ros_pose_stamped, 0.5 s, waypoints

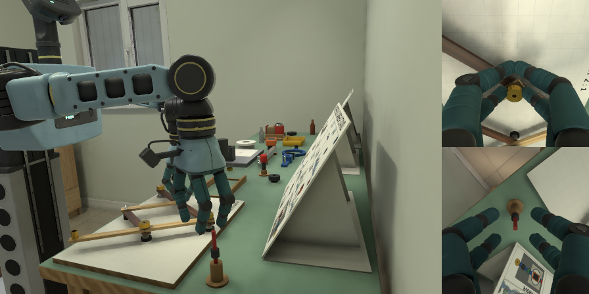R 600 -373 113, 0 0 -100, -70 71 0, 35, tips 19 -26 131, 19 26 131, -19 26 131, -19 -27 131. L 464 -76 43, -1 0 -100, 98 -17 -1, 0, tips 19 4 130, 19 -6 130, -19 -17 131, -19 15 131. Base. Camera 743 -838 326, -22 96 -20, 98 21 -5
right_pose: {position: {x: 0.5999, y: -0.3732, z: 0.1134}, orientation: {x: 0.380, y: -0.925, z: 0.001, w: 0.001}}
right_gripper: {position: 0.0355}
right_thumb: {thumb_x: 0.0185, thumb_y: -0.0261, thumb_z: 0.1308}
right_index: {index_x: 0.0186, index_y: 0.0256, index_z: 0.1309}
right_middle: {middle_x: -0.0186, middle_y: 0.0261, middle_z: 0.1307}
right_ring: {ring_x: -0.0186, ring_y: -0.0267, ring_z: 0.1309}
left_pose: {position: {x: 0.4643, y: -0.0763, z: 0.0434}, orientation: {x: -0.766, y: -0.643, z: 0.004, w: 0.003}}
left_gripper: {position: 0.0000}
left_thumb: {thumb_x: 0.0186, thumb_y: 0.0045, thumb_z: 0.1299}
left_index: {index_x: 0.0186, index_y: -0.0062, index_z: 0.1301}
left_middle: {middle_x: -0.0186, middle_y: -0.0172, middle_z: 0.1308}
left_ring: {ring_x: -0.0186, ring_y: 0.0150, ring_z: 0.1309}
base: {forward: 0.0000, left: 0.0000, turn_left: 0.000}

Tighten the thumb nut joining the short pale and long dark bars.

right_pose: {position: {x: 0.5995, y: -0.3726, z: 0.1136}, orientation: {x: 0.380, y: -0.925, z: 0.002, w: 0.001}}
right_gripper: {position: 0.0352}
right_index: {index_x: 0.0186, index_y: 0.0256, index_z: 0.1308}
right_middle: {middle_x: -0.0186, middle_y: 0.0259, middle_z: 0.1309}
right_ring: {ring_x: -0.0186, ring_y: -0.0257, ring_z: 0.1310}
left_pose: {position: {x: 0.4707, y: -0.0803, z: 0.0437}, orientation: {x: -0.887, y: -0.461, z: 0.001, w: 0.004}}
left_gripper: {position: 0.0006}
left_thumb: {thumb_x: 0.0186, thumb_y: -0.0049, thumb_z: 0.1250}
left_index: {index_x: 0.0186, index_y: 0.0105, index_z: 0.1212}
left_middle: {middle_x: -0.0186, middle_y: 0.0014, middle_z: 0.1231}
left_ring: {ring_x: -0.0186, ring_y: -0.0046, ring_z: 0.1222}
base: {forward: 0.0002, left: -0.0001, turn_left: 0.000}
